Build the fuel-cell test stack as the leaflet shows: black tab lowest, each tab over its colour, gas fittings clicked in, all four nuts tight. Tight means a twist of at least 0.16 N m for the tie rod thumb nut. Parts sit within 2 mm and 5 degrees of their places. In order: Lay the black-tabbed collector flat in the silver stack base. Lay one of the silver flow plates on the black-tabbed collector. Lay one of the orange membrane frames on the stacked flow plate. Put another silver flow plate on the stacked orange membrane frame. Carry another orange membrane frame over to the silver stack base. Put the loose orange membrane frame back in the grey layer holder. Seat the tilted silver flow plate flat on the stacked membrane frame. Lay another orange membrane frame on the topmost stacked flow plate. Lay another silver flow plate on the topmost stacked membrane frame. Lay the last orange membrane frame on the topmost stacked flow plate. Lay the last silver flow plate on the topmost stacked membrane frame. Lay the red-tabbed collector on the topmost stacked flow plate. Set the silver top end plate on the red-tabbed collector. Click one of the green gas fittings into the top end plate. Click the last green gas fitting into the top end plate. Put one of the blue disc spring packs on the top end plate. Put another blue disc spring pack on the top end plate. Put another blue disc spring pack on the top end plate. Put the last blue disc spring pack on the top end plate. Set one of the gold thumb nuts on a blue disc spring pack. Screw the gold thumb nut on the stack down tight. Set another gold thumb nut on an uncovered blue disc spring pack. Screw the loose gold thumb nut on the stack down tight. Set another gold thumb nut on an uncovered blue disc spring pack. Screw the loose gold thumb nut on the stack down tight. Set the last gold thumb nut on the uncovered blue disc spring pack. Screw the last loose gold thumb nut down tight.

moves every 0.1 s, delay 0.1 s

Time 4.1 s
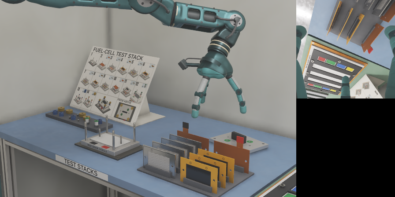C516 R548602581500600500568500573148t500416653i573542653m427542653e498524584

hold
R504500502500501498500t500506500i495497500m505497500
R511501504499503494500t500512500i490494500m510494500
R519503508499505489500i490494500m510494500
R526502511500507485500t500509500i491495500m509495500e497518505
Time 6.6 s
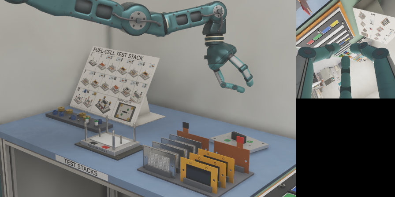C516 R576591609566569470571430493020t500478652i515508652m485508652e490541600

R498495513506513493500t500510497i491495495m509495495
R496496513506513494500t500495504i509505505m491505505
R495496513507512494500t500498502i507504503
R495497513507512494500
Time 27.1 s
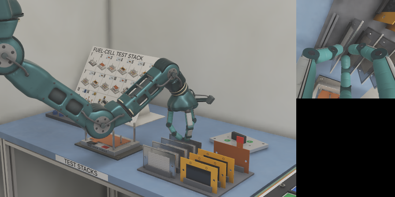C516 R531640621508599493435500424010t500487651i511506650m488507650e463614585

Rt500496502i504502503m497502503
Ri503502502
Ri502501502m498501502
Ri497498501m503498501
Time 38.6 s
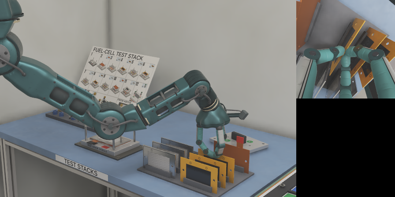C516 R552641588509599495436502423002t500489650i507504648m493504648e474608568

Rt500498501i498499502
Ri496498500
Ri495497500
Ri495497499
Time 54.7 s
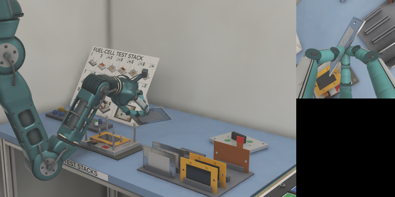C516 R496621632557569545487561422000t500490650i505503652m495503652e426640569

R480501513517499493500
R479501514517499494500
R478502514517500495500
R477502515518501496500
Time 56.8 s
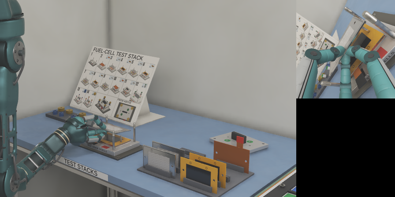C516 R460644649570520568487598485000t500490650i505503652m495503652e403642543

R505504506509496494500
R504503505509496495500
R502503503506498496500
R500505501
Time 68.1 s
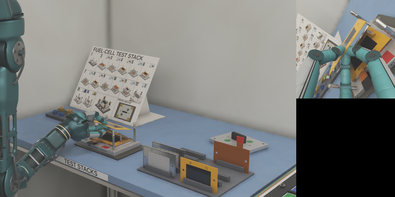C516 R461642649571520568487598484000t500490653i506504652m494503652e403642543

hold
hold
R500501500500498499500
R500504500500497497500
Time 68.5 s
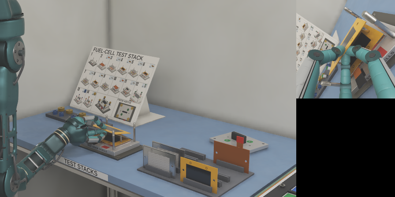C516 R460644648570520568487598484000t500490653i506504652m494503652e403642542

R500506499501498497500
R500506500m515491490
R500509500499499501500
R500512500498499502500
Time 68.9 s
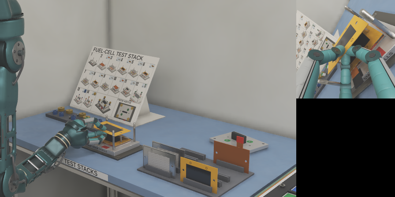C516 R460646648569517570491599486000t500490653i506504652m495503652e402642542

R501510501498500502500
R501507501
hold
hold
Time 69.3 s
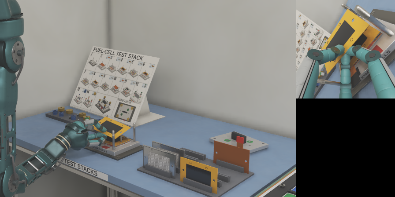C516 R460647648569518570490598485000t500489653i507504652m495503652e402642543

R501504500492500504500
R502501500487499508500
R501500500487498509500
R501500500487498508500
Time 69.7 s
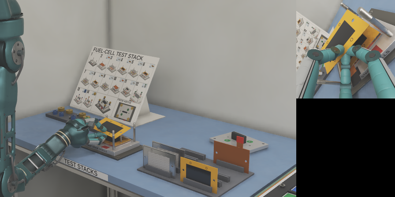C516 R460647648568527569485596477000t500489653i507504652m495503652e402642541

R501500501488499507500
R501500501490499506500
R501500501491499506500
R500500501491499505500
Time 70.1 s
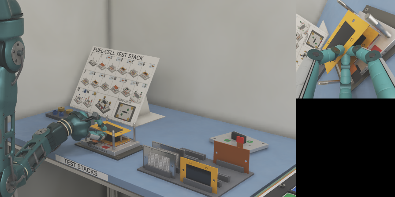C516 R460645648563543564476590463000t500489653i507504652m495503652e401642541

R500500501491499505500
R500499501491499506500
R500499501490499506500
R500499500490498506500
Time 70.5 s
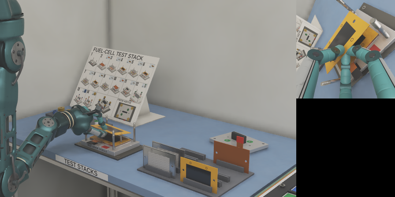C516 R460644648558557558470582451000t500489653i507504652m495503652e402643545

R499500500493498504500
hold
R499502500499500501500
hold
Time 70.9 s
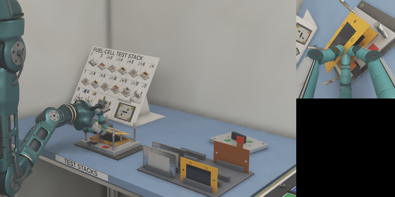C516 R460643648555563555468577445000t500489653i507504652m495503652e403643548

hold
R499505499502500497500
R499508499506499493500
R499508498506499492500
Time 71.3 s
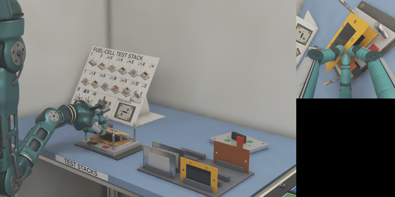C516 R460644648556561556468578446000t500489653i507504652m495503652e403643547

R498509499504499494500
R498511500
R499512501
R499513501498499502500
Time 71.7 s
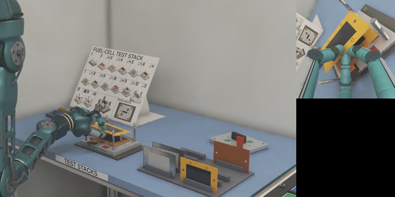C516 R460645648561551561477585453000t500488653i507504652m495503652e401642542

R499514501497499502500
Ri486492490
R500513502497500502500t500513494i490494493m509495494
Rt500510496i494497496m505497497
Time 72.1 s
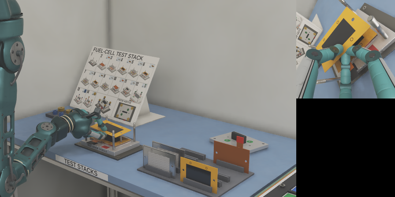C516 R460646647560551562477585453002t500486654i507504652m495503652e401642542

hold
R501510503496500502500
R502507503494500503500
R502504503491500505500
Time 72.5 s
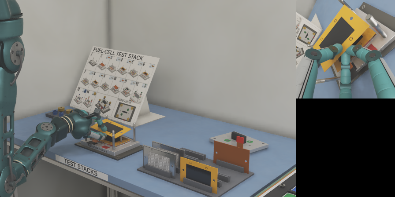C516 R460646647560552561476584452004t500484654i508504653m495503652e401642542

R501501503488499507500
R500499503486499507500
R500497502485498507500
R499496502486498507500
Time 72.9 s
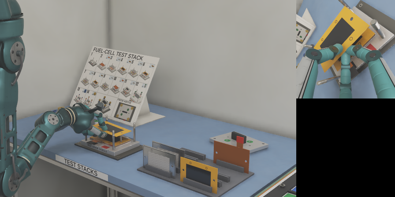C516 R460645647555565552470574439003t500485654i508504653m495503652e403643549

R498498502491498505500
R498501501496499502500
hold
hold
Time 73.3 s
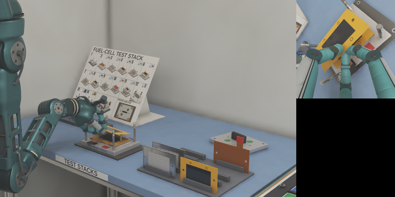C516 R460644647551573546467566432003t500486654i508504653m495503652e405643553

R498504499501500496500
R498505499502500493500
R497506499501500495500
R498508499500500498500
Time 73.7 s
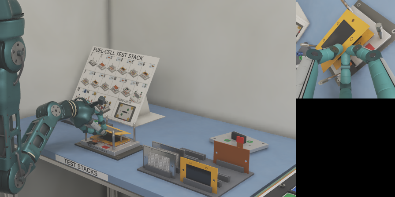C516 R460644647555568548471570434003t500485654i508504653m495503652e404643550

R499510499
R499512500
R499514500497500502500
R500515501
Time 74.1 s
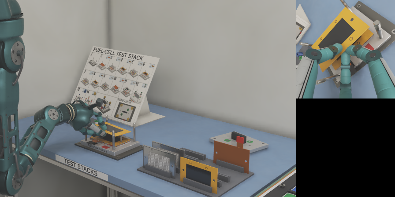C516 R459646646557566549472571435004t500484655i507504652m495503652e403643548

R501507503498499501500t500507497i493496496m506496496
Rt500506497i492495496m507496496
Rt500507497i491495495m509495495
Rt500508496i490494494m510494494
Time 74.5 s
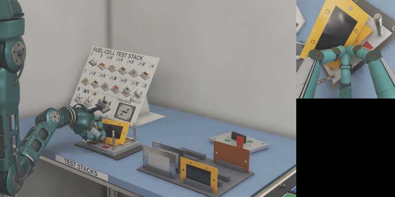C516 R459649647555569547472569433000t500491652i507504652m495503652e403643549

Rt500509495i489494493m511494493
Rt500510495i488493492m512493492
Rt500504498i494497497m506497497
R500497500t500502499i497498498m503498498
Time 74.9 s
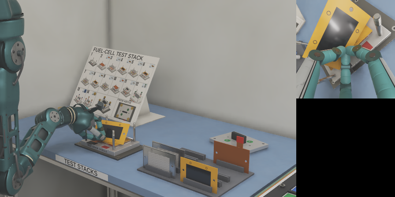C516 R459649647555569547472569433000t500492652i507504652m495503652e403643549

R500491500e500491500
R501484500i497498498m503498498e500482500
R500478500e500478500
R500474500e501479502
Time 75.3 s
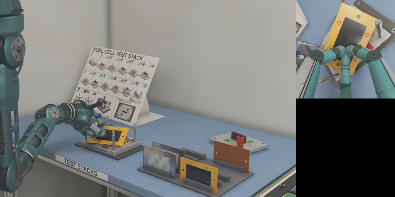C516 R459645647555569547472569433000t500491652i507504652m494503652e403639549

R500476500i497498498e501480502
R500480500e500480500
R500480500e500480500
R500481500e500480500
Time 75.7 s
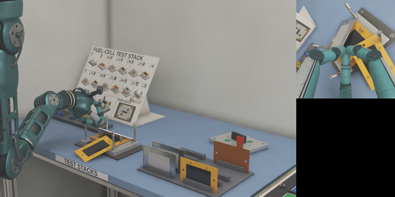C516 R459633647555569547472569433000t500491652i508504652m494503652e404628549

R500482500e500480500
R500481500e500480500
R500481500e500480500
R500485500e499480498
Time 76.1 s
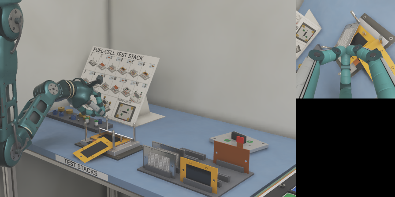C516 R459626647555569547472569433000t500491652i508504652m494503652e404621549

R500493500e499486498
hold
hold
hold
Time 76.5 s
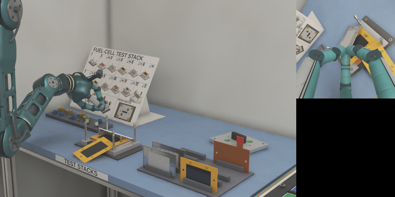C516 R459622647555569547472569433000t500491652i508504652m494503652e403616549

hold
R505498503502500495500m503498498
R511498507505500490500t500501499i498499499m501499499
R512500508505499487500t500497500i503501500m497502500
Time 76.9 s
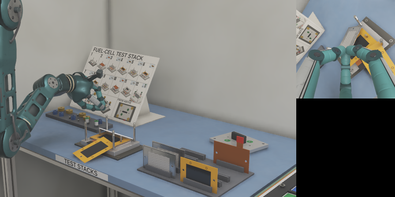C516 R460621648557567548474570434000t500491652i508504652m494503652e403616549

R510501508504496485500t500493500i506504500m492504501
R505504506502493486500t500493500i507504500m492505501
R500507503500491487500
R495507499498490488500
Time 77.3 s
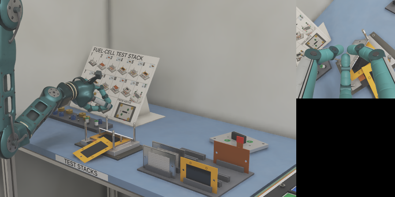C516 R464622651566551555493578437011t500485652i512507652m488507652e402616547

R493506497497489490500i501500500
R494503497497490491500m501500500
R494505497496490493500
R494505497495491494500
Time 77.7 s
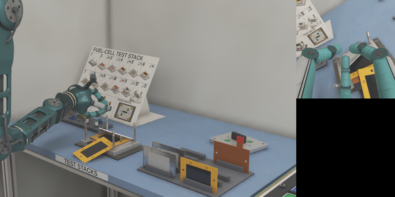C516 R462624651564541565518575436017t500483652i515508652m486508653e399615542

R494505496492490495500t500501500
R493504496490488494500
R492504496488488493500
R493504496487489494500
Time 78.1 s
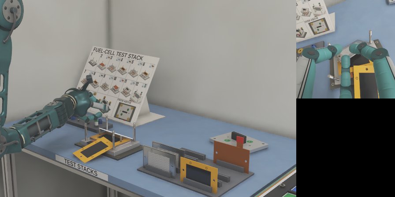C516 R459626649558543569533565432016t500484652i515508652m486508653e397614541

R493504496486490495500
R493503497485491495500
R494503498484492496500
R494503498484493496500
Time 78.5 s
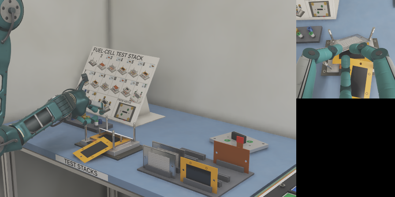C516 R455628648552552568549546426016t500484652i515508652m486508653e396614542

R494503497483494496500
R493503497483496497500
R493503498483497497500
R493503499482498497500
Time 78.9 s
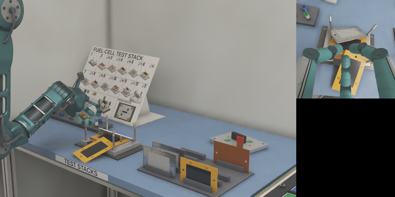C516 R452630646550565557558524422016t500484652i515508652m486508653e399615546

R494504499482500498500
R494505499482502498500
R494505499482504498500
R494505499483505498500
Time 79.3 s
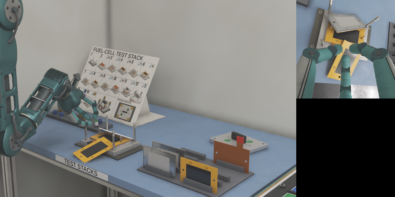C516 R449633644554577535558496419016t500484652i515508652m486508653e406616556

R495506499483506498500
R495506500483507498500
R496506501484508498500
R496507500485509498500
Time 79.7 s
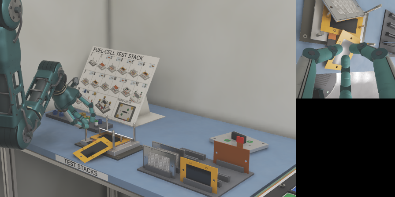C516 R447635643559580512551475417016t500484652i515508652m486508653e408616565

R497507500485510498500
R497506501485510498500
R498506501485509498500
R498506501484508498500
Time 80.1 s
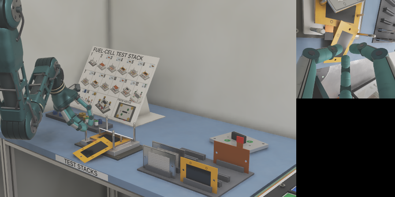C516 R446638642562576481535452420016t500484652i515508652m486508653e409612581

R499506501484508498500
R499506502484507498500
R499506501484506498500
R499506501484505498500
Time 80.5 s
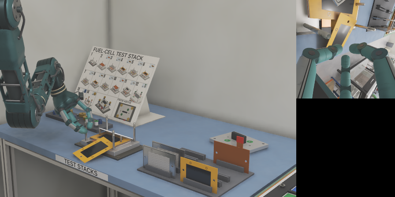C516 R446641642561568459525434429016t500484652i515508652m486508653e409609590

R499512501489503499500
R499517500496501500500
R500513499
R500505499500500500500
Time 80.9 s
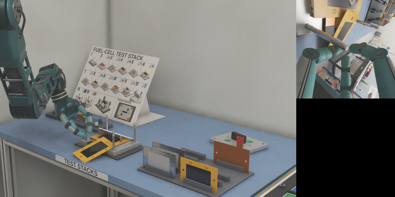C516 R445646642560558445520422440016t500484652i515508652m486508653e409605597

hold
hold
R500505500
R500511500
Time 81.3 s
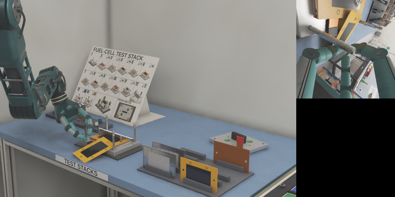C516 R445647642560558445520422440016t500484652i515508652m486508653e409605598

R499513499
R499512499
R499512499501499500500
R499511500
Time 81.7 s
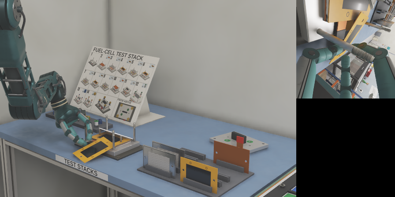C516 R445652642560558445520422440016t500484652i515508652m486508653e409606597

R501507498
R503502496
R504501495
R504501495
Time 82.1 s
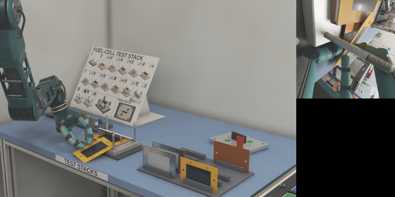C516 R445655641561558446520423440016t500484652i515508652m486508653e409606596

hold
R501500499
hold
hold
R501498499
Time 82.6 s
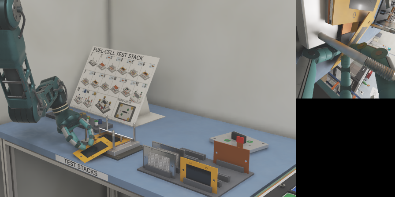C516 R446655640561558446520423440016t500484652i515508652m486508653e409607594

R502496498
R501494498
R501494499
hold
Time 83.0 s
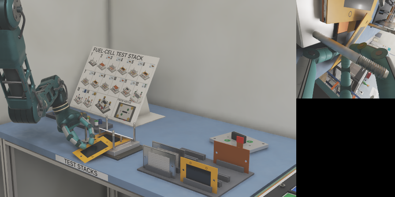C516 R447654639561558446520423440016t500484652i515508652m486508653e409607594

R500499499
Rt500502500i498499500m503498500
Rt500504500i496498500m505497500
R500500500t500504500
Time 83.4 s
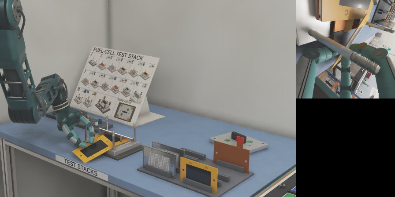C516 R447653639561558446520423440015t500485652i514508652m487508653e409607593

Rt500505500i496498500m505497499
Rt500499500i496498500m505497499
Ri496498500m506497499
Rt500499499i496498500
